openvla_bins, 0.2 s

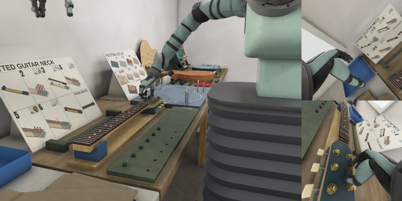R -20 -5 1205, 0 97 24, -80 14 -59, 6, tips 14 25 91, 15 50 92, 6 37 62. L -227 -209 599, 0 97 24, 94 8 -32, 70, tips 12 2 105, 18 -80 105, 3 -81 105. Base. Camera 329, 0 -97 -24

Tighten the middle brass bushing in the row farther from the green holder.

128 128 128 128 128 128 2 128 132 126 129 124 126 128 128 127 128 128 128 128 128 128 221 128 128 128 128 128 128 128 128 128 128 128 128
